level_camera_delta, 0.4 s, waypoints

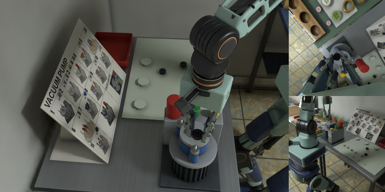R 118 623 465, 0 100 1, -89 0 46, 26. Base. Camera 873, -2 73 69, 100 2 0

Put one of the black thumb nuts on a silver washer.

R497525494499500501474 B500500500
